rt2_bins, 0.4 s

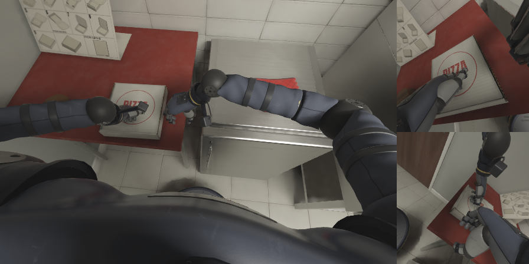R 392 129 951, 0 0 -100, -14 99 0, 40, tips 15 19 125, 21 74 126, 4 74 125, -13 75 122, -28 77 110. L 349 308 911, -23 -9 -97, -90 -36 25, 0, tips 64 -95 80, 23 -80 105, 5 -84 111, -13 -79 106, -32 -69 91. Base. Head 11 66. Camera 108 11 1523, 40 8 -91, 18 -98 0

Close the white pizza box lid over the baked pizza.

0 128 128 128 128 128 128 150 128 128 128 128 128 128 128 128 128 128 128 128 128 128 128 128 128 138 128 129 126 255 128 128 128 128 128 128 128 128 128 128 128 128 128 128 128 128 128 128 128 128
